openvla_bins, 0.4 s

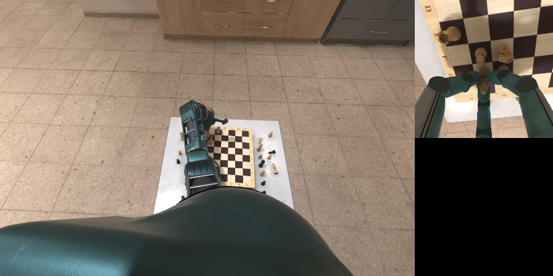R -15 -24 923, 0 51 86, -66 64 -39, 11, tips 0 -14 153, 12 7 153, -12 7 153. Camera 1264, 0 -51 -86

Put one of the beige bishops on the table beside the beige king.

114 126 117 128 128 128 0 128 133 124 121 124 122 135 124 122
